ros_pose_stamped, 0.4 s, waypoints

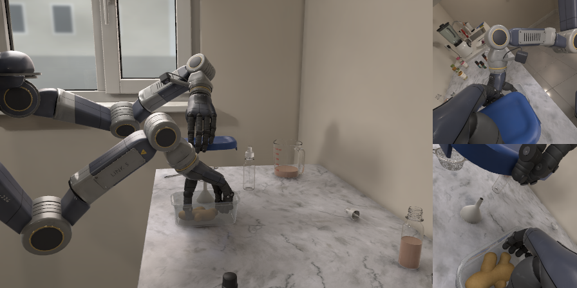R 567 -11 28, 0 0 -100, 87 48 0, 71, tips 15 4 124, 21 90 126, 4 90 126, -12 90 121, -28 91 109. L 546 122 161, -11 -7 -99, -1 100 -7, 94, tips 15 6 124, 21 -103 124, 4 -102 126, -13 -102 122, -28 -105 101. Camera 500 -805 367, 12 97 -22, 99 -12 0
right_pose: {position: {x: 0.5674, y: -0.0107, z: 0.0276}, orientation: {x: 0.508, y: 0.862, z: 0.001, w: 0.001}}
right_gripper: {position: 0.0709}
right_thumb: {thumb_x: 0.0148, thumb_y: 0.0037, thumb_z: 0.1243}
right_index: {index_x: 0.0214, index_y: 0.0896, index_z: 0.1256}
right_middle: {middle_x: 0.0041, middle_y: 0.0896, middle_z: 0.1256}
right_ring: {ring_x: -0.0124, ring_y: 0.0900, ring_z: 0.1215}
right_little: {little_x: -0.0278, little_y: 0.0910, little_z: 0.1086}
left_pose: {position: {x: 0.5456, y: 0.1218, z: 0.1614}, orientation: {x: 0.001, y: -0.998, z: 0.035, w: 0.053}}
left_gripper: {position: 0.0938}
left_thumb: {thumb_x: 0.0150, thumb_y: 0.0062, thumb_z: 0.1241}
left_index: {index_x: 0.0211, index_y: -0.1034, index_z: 0.1243}
left_middle: {middle_x: 0.0038, middle_y: -0.1017, middle_z: 0.1259}
left_ring: {ring_x: -0.0125, ring_y: -0.1020, ring_z: 0.1224}
left_little: {little_x: -0.0276, little_y: -0.1051, little_z: 0.1011}

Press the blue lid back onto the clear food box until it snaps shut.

right_pose: {position: {x: 0.5673, y: -0.0098, z: 0.0803}, orientation: {x: 0.508, y: 0.862, z: 0.001, w: 0.001}}
right_gripper: {position: 0.0717}
right_thumb: {thumb_x: 0.0149, thumb_y: 0.0029, thumb_z: 0.1243}
right_index: {index_x: 0.0214, index_y: 0.0898, index_z: 0.1256}
right_middle: {middle_x: 0.0044, middle_y: 0.0896, middle_z: 0.1256}
right_ring: {ring_x: -0.0124, ring_y: 0.0902, ring_z: 0.1215}
right_little: {little_x: -0.0280, little_y: 0.0922, little_z: 0.1082}
left_pose: {position: {x: 0.5460, y: 0.1224, z: 0.1613}, orientation: {x: 0.001, y: -0.998, z: 0.035, w: 0.053}}
left_gripper: {position: 0.0795}
left_thumb: {thumb_x: 0.0147, thumb_y: -0.0248, thumb_z: 0.1261}
left_index: {index_x: 0.0207, index_y: -0.0878, index_z: 0.1278}
left_middle: {middle_x: 0.0045, middle_y: -0.0886, middle_z: 0.1262}
left_ring: {ring_x: -0.0123, ring_y: -0.0942, ring_z: 0.1239}
left_little: {little_x: -0.0278, little_y: -0.1042, little_z: 0.1020}
